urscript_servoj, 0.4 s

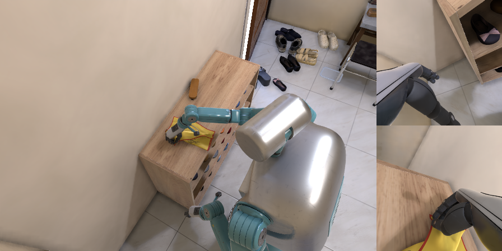R joints 56 12 -36 81 38 -68 -12, 637 -61 636, 1 0 -100, 70 71 1, 0, tips 16 42 122, 21 56 124, 4 56 124. L joints -3 24 -29 131 -13 -85 56, 342 191 543, -19 -7 -98, -92 -33 20, 96, tips 15 12 123, 21 -106 124, 4 -106 125. Torso joints 113. Camera 169 425 1853, 32 -42 -85, -86 -51 -7
servoj([0.9809, 0.2119, -0.6316, 1.4094, 0.6643, -1.1884, -0.2146]) # right
rq_move(255) # right
set_thumb([0.016, 0.042, 0.122]) # right
set_index([0.021, 0.056, 0.124]) # right
set_middle([0.004, 0.056, 0.124]) # right
servoj([-0.0574, 0.4188, -0.5018, 2.2863, -0.2190, -1.4892, 0.9812]) # left
rq_move(0) # left
set_thumb([0.015, 0.012, 0.123]) # left
set_index([0.021, -0.106, 0.124]) # left
set_middle([0.004, -0.106, 0.125]) # left
set_torso([0.113])

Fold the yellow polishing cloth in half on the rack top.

servoj([0.9948, 0.2445, -0.5801, 1.4384, 0.7097, -1.1566, -0.2426]) # right
rq_move(254) # right
set_thumb([0.017, 0.048, 0.120]) # right
set_index([0.021, 0.051, 0.122]) # right
